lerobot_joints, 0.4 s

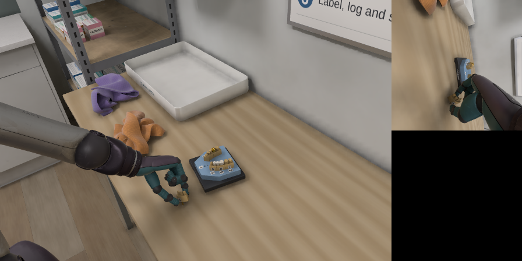R joints -85 49 -61 129 -39 8 64, 434 69 22, 3 -57 -82, 100 6 0, 10, tips 14 30 124, 16 65 126, 6 45 65, -9 42 57, -22 41 52. Torso joints 678. Camera 134 -365 604, 53 60 -60, 68 -72 -12
{"j1.pos": -85.4, "j2.pos": 48.8, "j3.pos": -61.4, "j4.pos": 128.7, "j5.pos": -39.1, "j6.pos": 8.3, "j7.pos": 64.0, "grip.pos": 11, "thumb_x.pos": 14.1, "thumb_y.pos": 29.9, "thumb_z.pos": 124.1, "index_x.pos": 15.6, "index_y.pos": 65.3, "index_z.pos": 125.5, "middle_x.pos": 6.5, "middle_y.pos": 44.9, "middle_z.pos": 64.8, "ring_x.pos": -9.4, "ring_y.pos": 42.2, "ring_z.pos": 57.5, "little_x.pos": -21.6, "little_y.pos": 41.0, "little_z.pos": 52.3, "t1.pos": 678.4}

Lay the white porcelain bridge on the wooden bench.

{"j1.pos": -86.1, "j2.pos": 45.6, "j3.pos": -62.7, "j4.pos": 129.2, "j5.pos": -40.4, "j6.pos": 9.4, "j7.pos": 62.3, "grip.pos": 13, "thumb_x.pos": 14.3, "thumb_y.pos": 28.0, "thumb_z.pos": 124.0, "index_x.pos": 15.5, "index_y.pos": 65.6, "index_z.pos": 125.5, "middle_x.pos": 6.5, "middle_y.pos": 45.4, "middle_z.pos": 68.4, "ring_x.pos": -9.8, "ring_y.pos": 41.7, "ring_z.pos": 61.1, "little_x.pos": -21.6, "little_y.pos": 40.0, "little_z.pos": 56.3, "t1.pos": 678.5}
